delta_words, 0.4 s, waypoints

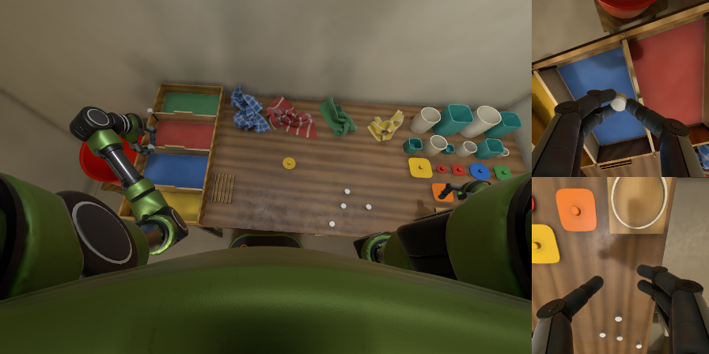R 609 710 171, 0 100 0, 2 0 -100, 45, tips 0 -32 146, 12 30 147, -12 30 147. L -437 711 402, 1 100 0, 45 0 89, 10, tips 0 14 144, 12 -14 146, -12 -12 146. Base. Head 0 69. Camera 836, 0 93 36, 100 0 0

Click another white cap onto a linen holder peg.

R right 0 open 1t500500500i500500500m500500500 L left 82 away 33 ccw 10 tipleft 1 close 10t500479490i500521490m500519490 E500500
